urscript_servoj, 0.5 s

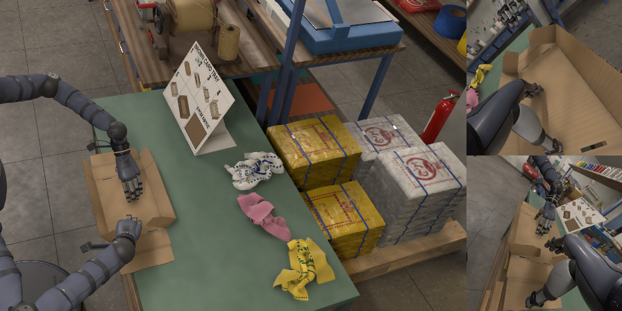R joints 49 75 -67 111 117 -43 -58, 440 -237 954, 7 22 -97, 31 92 23, 96, tips 15 -12 123, 21 106 124, 4 106 125, -12 107 122, -28 105 102. L joints 60 36 -83 88 92 -47 -45, 503 57 855, 1 -3 -100, -8 100 -3, 96, tips 15 13 122, 21 -106 124, 4 -107 125, -13 -107 122, -28 -104 102. Torso joints 750. Base. Camera 313 -1116 2270, 33 62 -72, 93 -36 11
servoj([0.8510, 1.3072, -1.1608, 1.9337, 2.0364, -0.7464, -1.0195]) # right
rq_move(0) # right
set_thumb([0.015, -0.012, 0.123]) # right
set_index([0.021, 0.106, 0.124]) # right
set_middle([0.004, 0.106, 0.125]) # right
set_ring([-0.012, 0.107, 0.122]) # right
set_little([-0.028, 0.105, 0.102]) # right
servoj([1.0537, 0.6216, -1.4531, 1.5384, 1.6127, -0.8247, -0.7790]) # left
rq_move(0) # left
set_thumb([0.015, 0.013, 0.122]) # left
set_index([0.021, -0.106, 0.124]) # left
set_middle([0.004, -0.107, 0.125]) # left
set_ring([-0.013, -0.107, 0.122]) # left
set_little([-0.028, -0.104, 0.102]) # left
set_torso([0.750])
set_base([0.000, 0.000, 0.0000])

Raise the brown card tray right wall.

servoj([0.6168, 1.2174, -1.0208, 1.5239, 2.6413, -1.1537, -1.8208]) # right
set_index([0.021, 0.107, 0.123]) # right
set_ring([-0.012, 0.106, 0.122]) # right
servoj([1.0325, 0.6132, -1.4605, 1.5097, 1.6210, -0.8222, -0.8048]) # left
rq_move(19) # left
set_thumb([0.017, 0.008, 0.123]) # left
set_middle([0.005, -0.098, 0.128]) # left
set_torso([0.749])
set_base([0.000, 0.000, -0.0004])
